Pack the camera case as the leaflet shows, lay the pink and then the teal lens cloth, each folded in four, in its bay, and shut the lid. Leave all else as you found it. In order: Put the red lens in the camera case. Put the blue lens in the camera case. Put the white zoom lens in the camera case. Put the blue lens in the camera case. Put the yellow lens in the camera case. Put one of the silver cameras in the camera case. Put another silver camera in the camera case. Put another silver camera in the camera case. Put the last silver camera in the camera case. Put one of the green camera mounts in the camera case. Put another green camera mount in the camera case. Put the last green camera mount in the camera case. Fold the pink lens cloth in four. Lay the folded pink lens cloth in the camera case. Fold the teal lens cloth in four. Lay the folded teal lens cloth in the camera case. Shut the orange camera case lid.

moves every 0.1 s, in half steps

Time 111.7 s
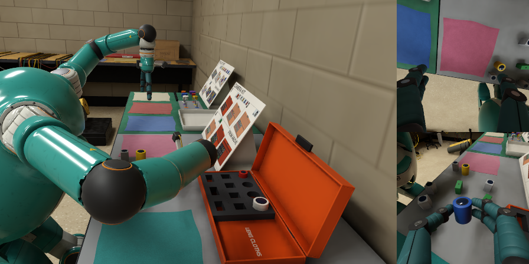C520 R482603460459554574585494552029t500476645i512523646m488523646e471560352 L451570567500600500526500404126t500575645i512426647m488426647e389534601

R515500489507508509500
R513500490506506507500
R511500494506506507500
R509500493503504508500
R507500494502504505500
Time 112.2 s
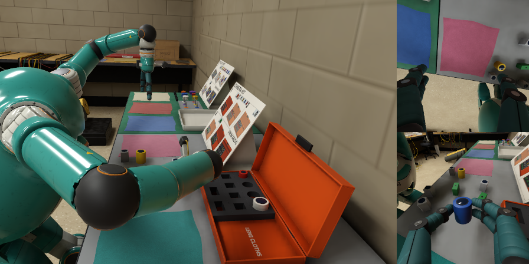C520 R486603458460546579589498546029t500476645i512523646m488523646e469561350 L451570567500600500526500404126t500575645i512426647m488426647e389534601

R506502496503502503500
R503500497503502503500
R503500499501502503500
hold
hold
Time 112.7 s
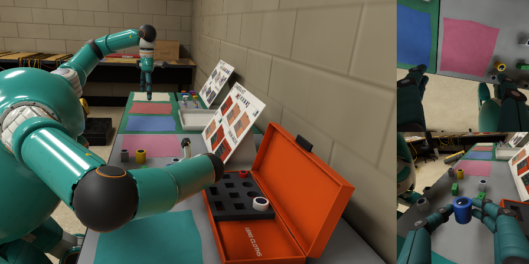C520 R487603457460544580590500545029t500476645i512523646m488523646e469562350 L451570567500600500526500404126t500575645i512426647m488426647e389534601

R500504500502500501500
R499512497504500501500
R499522497506500502500
R498530499507500505500
R498534499507500505500e497540501
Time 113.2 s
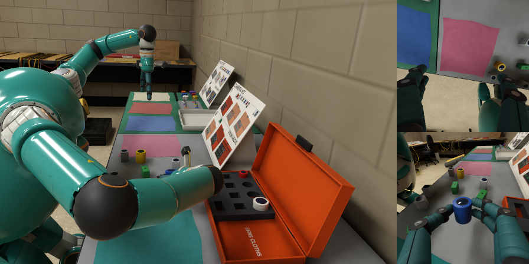C520 R486609457459539582589500545029t500476645i512523646m488523646e468566350 L451570567500600500526500404126t500575645i512426647m488426647e389534601

R498534499507500503500e494548500
R498536499507500503500e492548499
R498534499507500503500e491546501
R498524499506500502500e491536501
R500516500504502501500e492524499
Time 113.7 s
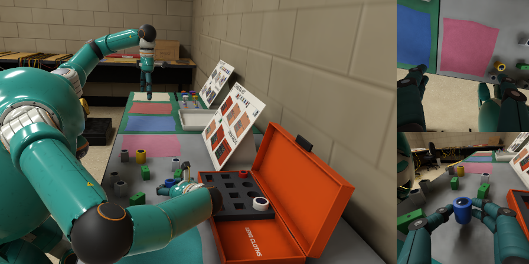C520 R486617456458533585589500545029t500476645i512523646m488523646e466578350 L451570567500600500526500404126t500575645i512426647m488426647e389534601

R500508500e496514500
hold
hold
hold
R500502500
R500504500
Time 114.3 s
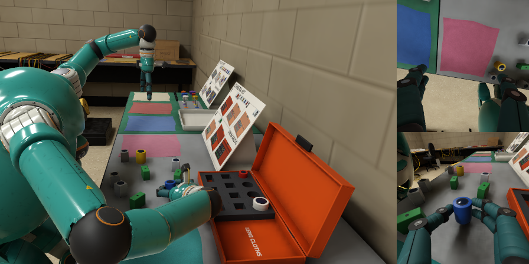C520 R486618456458532585590500544029t500476645i512523646m488523646e466580350 L451570567500600500526500404126t500575645i512426647m488426647e389534601

R500506500e497514501
R500506500e497520503
R500506500e496514500
R500506500
R498508499
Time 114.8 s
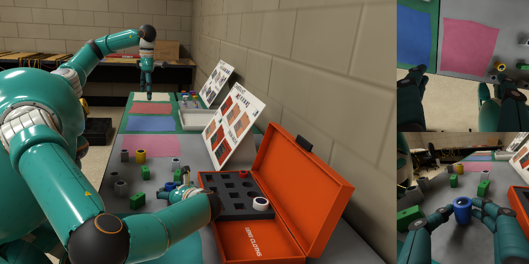C520 R486620456458532585590500544029t500476645i512523646m488523646e465583350 L451570567500600500526500404126t500575645i512426647m488426647e389534601

R498506499
R500506500
R500506500
R500506500
R500508500
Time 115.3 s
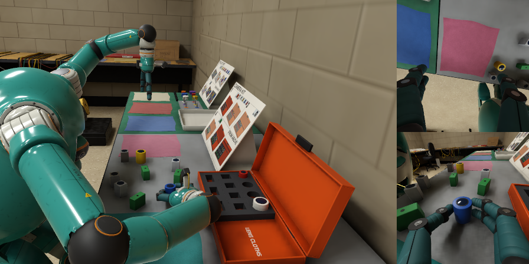C520 R486621456458532585590500544029t500476645i512522646m488523646e465584350 L451570567500600500526500404126t500575645i512426647m488426647e389534601

R500498500
hold
hold
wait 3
R499500502t500504499i500498500m500497500
Rt500499500i500499500m500499500
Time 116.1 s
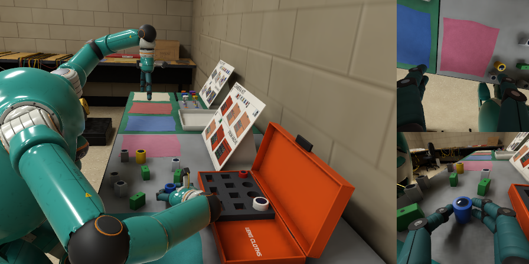C520 R486621457458532585590500544030t500476645i512523646m488523647e465584350 L451570567500600500526500404126t500575645i512426647m488426647e389534601

Rt500498500i500501500m500501500
Rt500497500i500503500m500503500
Rt500497500i500504500m500504500
Rt500493500i500509500m500508500
Rt500492500i500509500m500508500
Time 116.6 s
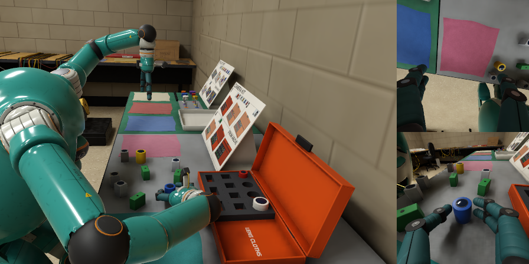C520 R486621457458532585590500544042t500470645i512529647m488529647e465584350 L451570567500600500526500404126t500575645i512426647m488426647e389534601

hold
Rm500504500
hold
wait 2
R500498500498498499500
R500496500496498499500
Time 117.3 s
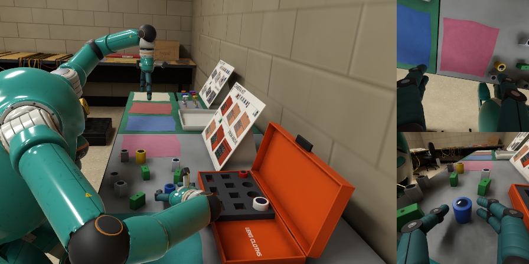C520 R486621457458533585590500545051t500465645i512534647m488534647e465584350 L451570567500600500526500404126t500575645i512426647m488426647e389534601

R500494500494498498500
R500492500494498498500
R500490500493498495500
R500488500490496494500
R500486500488494493500
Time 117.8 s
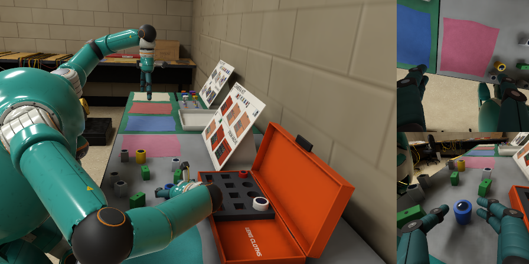C520 R486618456457540581588500547051t500465645i512534647m488534647e467580350 L451570567500600500526500404126t500575645i512426647m488426647e389534601

R502482501486494492500
R502480501484494491500
R500480500482494491500
R500480500483490489500
R501484503484486485500
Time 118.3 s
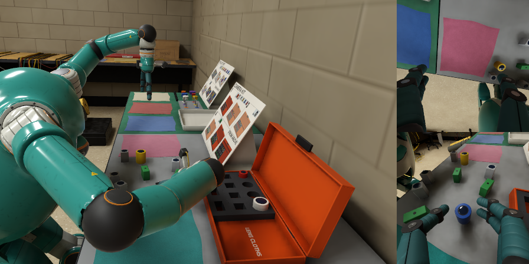C520 R486613456457555571585500553051t500465645i512534647m488534647e471573353 L451570567500600500526500404126t500575645i512426647m488426647e389534601

R501490503487482484500
R499494502491480484500
R499496502492480482500
R499496502492480482500
R499496502491480484500
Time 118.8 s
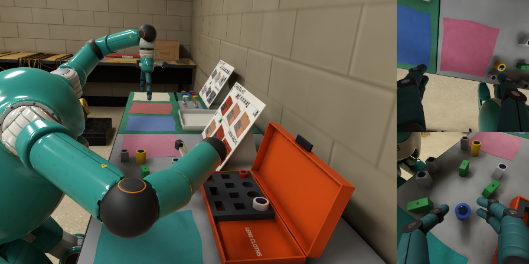C520 R486612457455569557574492567051t500465645i512534647m488534647e476571358 L451570567499600500526500404126t500575645i512426647m488426647e389534601

R499496502491480484500
R499496502491480484500
R499496502494480483500
R499496502494480483500
R499496502491480484500e517484522
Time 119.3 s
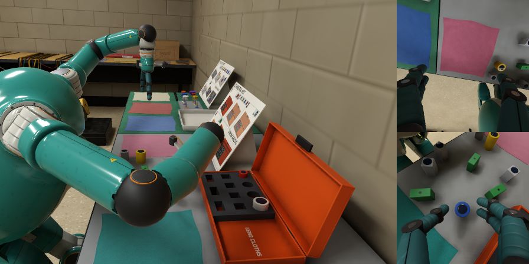C520 R486611457458580543557487581051t500465645i512534647m488534647e480569363 L451570567499600500526500404126t500575645i512426647m488426647e389534601

R499496502491480484500
R499496502492480482500
R499496502492480482500
R499496502491480484500
R499498502491482484500
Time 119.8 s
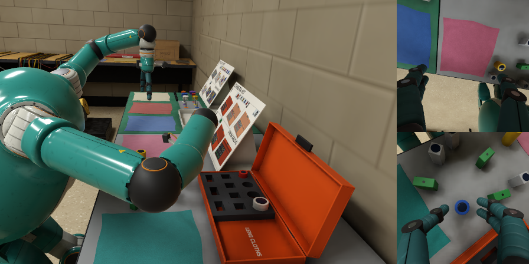C520 R486610457465589529538486591051t500465645i512534647m488534647e484566369 L451570567500600500526500404126t500575645i512426647m488426647e389534601

R499498502491482484500
R497496501491480484500
R497496501492480482500
R499496504492480482500
R499496502491480484500
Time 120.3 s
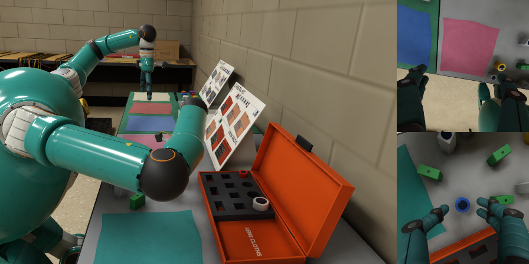C520 R486609457476596516519488598051t500465645i512534647m488534647e487564375 L451570567500600500526500404126t500575645i512426647m488426647e389534601

R499496502491480484500
R497498501493480484500
R497498501493482484500
R499498502493484484500
R499498502494484487500
